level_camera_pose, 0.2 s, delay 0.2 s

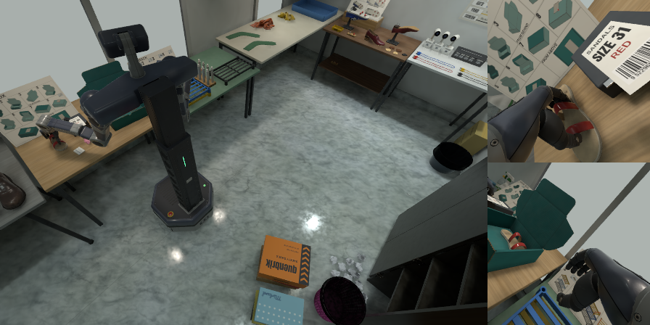R -541 1027 1460, -48 87 14, -84 -50 24, 50, tips 15 14 124, 21 80 125, 4 79 125, -13 80 121, -27 82 109. L -1155 1158 990, -8 98 -16, 72 -5 -69, 61, tips 15 -9 124, 21 -87 125, 4 -83 125, -13 -87 122, -28 -83 110. Base. Camera 1976, 4 80 59, 100 -5 0
R365757615452587514416450524050t500500500i500500500m500500500r500500500l500500500 L211789498492598484572495431061t500500500i500500500m500500500r500500500l500500500 B500500500

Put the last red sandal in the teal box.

Ri499500500l499500500 L216777496486598487567499425046t500485499i500512500r500501500
